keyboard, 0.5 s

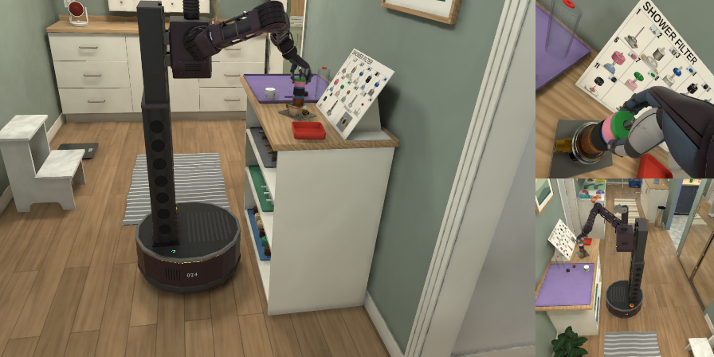R 156 454 1762, 0 100 0, 100 0 9, 40, tips 13 14 104, 20 66 105, 5 67 105, -8 34 54, -18 33 49. Base. Camera 1463, 2 46 89, 100 -5 0

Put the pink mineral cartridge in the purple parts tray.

> a1 r47 x16 thumb -1 -9 11 index 1 3 1 middle 0 3 2 ring 0 0 -1 little 0 0 -3
